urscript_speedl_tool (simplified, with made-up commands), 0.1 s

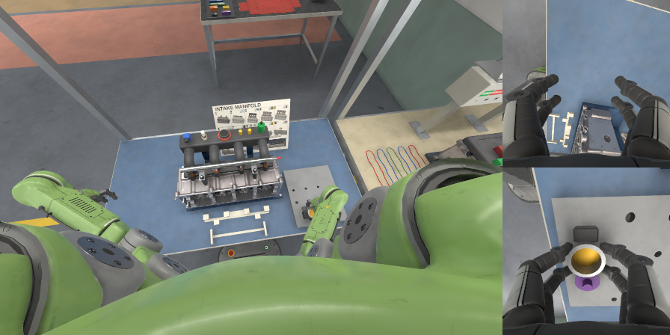R 310 897 198, 1 100 0, -15 1 99, 38, tips 20 -26 146, 18 28 146, -18 26 145, -18 -25 146. L -554 699 164, 1 100 0, -32 0 95, 84, tips 18 50 146, 18 -50 147, -18 -50 147, -18 50 147. Base. Camera 936, 0 89 45, 100 0 0

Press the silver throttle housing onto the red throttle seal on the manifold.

right: speedl(in_tool([0.007, 0.030, -0.114, -0.09, 0.03, -0.09]), a=5)
right: rq_move(210)
right: set_thumb([0.000, 0.000, 0.000])
right: set_index([0.000, 0.000, 0.000])
right: set_middle([0.000, 0.000, 0.000])
right: set_ring([0.000, 0.000, 0.000])
left: speedl(in_tool([0.000, 0.000, 0.000, 0.00, 0.00, 0.00]), a=5)
left: rq_move(84)
left: set_thumb([0.000, 0.000, 0.000])
left: set_index([0.000, 0.000, 0.000])
left: set_middle([0.000, 0.000, 0.000])
left: set_ring([0.000, 0.000, 0.000])
set_base([0.000, 0.000, 0.00])
